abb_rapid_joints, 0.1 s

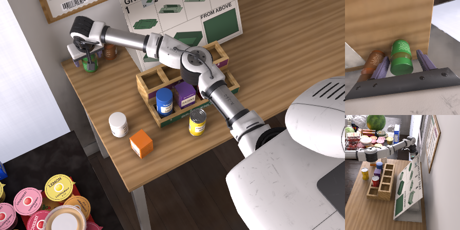R joints 8 94 -93 48 -96 80 -134, 957 182 876, 26 -2 -97, 9 100 0, 73. Torso joints 586. Base. Camera 71 437 2067, 39 -27 -88, -57 -82 0
MoveAbsJ [8.2,93.7,-92.9,48.1,-96.0,79.9,-134.3], vmax, fine, tool0;
g_MoveTo 73.0;
Set_torso [585.5];
Set_base [0.0,0.0,0.0];

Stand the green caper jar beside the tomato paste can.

MoveAbsJ [8.2,93.6,-92.9,48.1,-96.1,79.8,-134.3], vmax, fine, tool0;
g_MoveTo 66.0;
Set_base [-0.1,0.0,0.0];
